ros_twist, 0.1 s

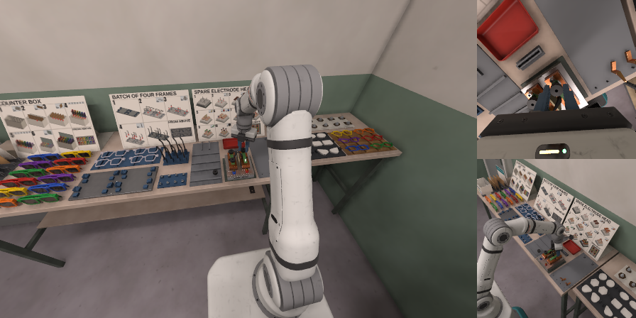R 596 10 93, 0 0 -100, -51 -86 0, 25. Base. Camera 5 136 616, 70 -12 -70, -17 -99 0

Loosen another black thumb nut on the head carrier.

twist: {linear: {x: 0.000, y: 0.001, z: 0.000}, angular: {x: -0.06, y: 0.00, z: 0.41}}
gripper: {position: 0.040}
cmd_vel: {linear: {x: 0.000, y: 0.000}, angular: {z: 0.00}}
